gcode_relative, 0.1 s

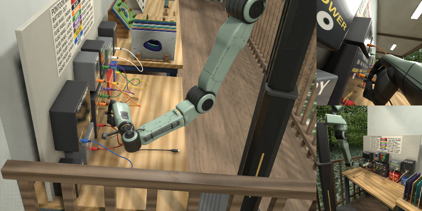R 589 138 119, 64 -53 -55, 13 -63 76, 0, tips 23 42 129, 25 68 131, 8 54 76, -13 51 67. Base. Camera 80 1264 964, 20 -82 -54, -96 -28 6

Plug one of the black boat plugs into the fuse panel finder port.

G91 G1 X3.7 Y3.2 Z0.9 A-0.5 B0.1 C-1.0 S0.0
